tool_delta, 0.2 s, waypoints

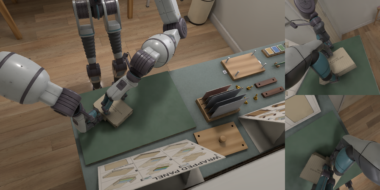R -126 897 390, 55 64 53, -43 77 -48, 0, tips 29 54 100, 26 60 154, 9 55 93. L -60 882 458, -9 99 -10, 69 14 71, 87, tips 21 -4 153, 30 -111 154, 6 -111 155. Base. Camera 940, 7 86 50, 100 -8 0

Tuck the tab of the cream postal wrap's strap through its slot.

R500498502t500500500i500500500m500500500 L501499500499500500499t500501500i500500500m500500500 B500500500
